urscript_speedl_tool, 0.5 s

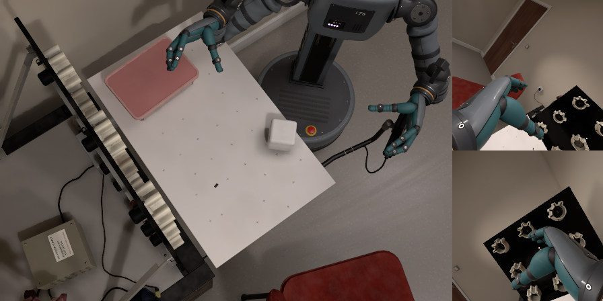R -40 1173 581, 5 14 -99, -94 -34 -9, 96, tips 15 -12 123, 21 106 124, 4 106 125, -13 107 122, -28 104 102. L 422 1234 444, -96 10 -27, -26 7 96, 96, tips 15 12 123, 21 -106 124, 4 -106 125, -13 -107 122, -28 -104 102. Camera 1582, 3 95 30, 100 -3 0

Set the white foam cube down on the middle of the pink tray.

speedl(in_tool([-0.100, -0.085, 0.065, 0.60, -0.22, -0.13]), a=5) # right
rq_move(0) # right
set_thumb([0.000, 0.000, 0.000]) # right
set_index([0.000, 0.000, 0.000]) # right
set_middle([0.000, 0.000, 0.000]) # right
set_ring([0.000, 0.000, 0.000]) # right
set_little([0.000, 0.000, 0.000]) # right
speedl(in_tool([0.001, 0.001, -0.001, 0.00, 0.00, 0.00]), a=5) # left
rq_move(0) # left
set_thumb([0.000, 0.000, 0.000]) # left
set_index([0.000, 0.000, 0.000]) # left
set_middle([0.000, 0.000, 0.000]) # left
set_ring([0.000, 0.000, 0.000]) # left
set_little([0.000, 0.000, 0.000]) # left
